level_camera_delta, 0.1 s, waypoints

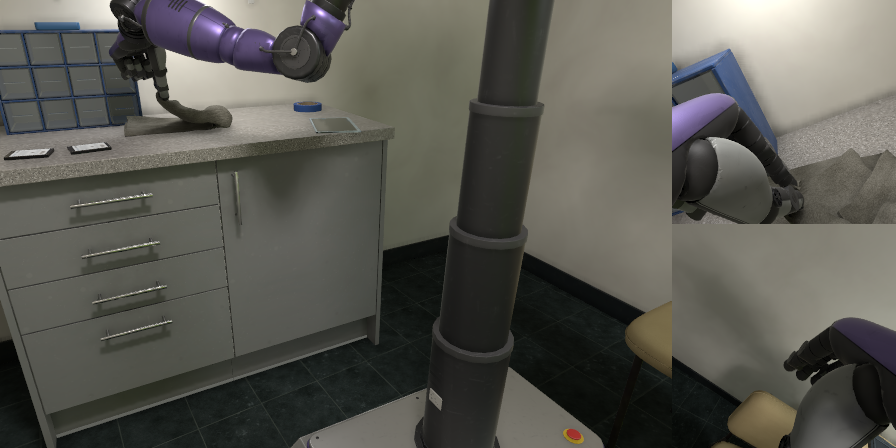R 843 -97 1244, 0 100 0, 89 0 46, 168, tips 26 -19 216, 37 182 218, 7 183 219, -22 184 213, -49 181 180. L -549 199 1545, 9 94 33, 58 22 -78, 0, tips 28 -70 218, 28 -96 221, 11 -79 109, -18 -76 98, -39 -73 89. Camera 1231, 0 39 92, 100 0 0

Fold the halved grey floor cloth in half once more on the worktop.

R501500500500500500500 L440530530506465502500t502463485i507538484m500500500r500499499l501500500
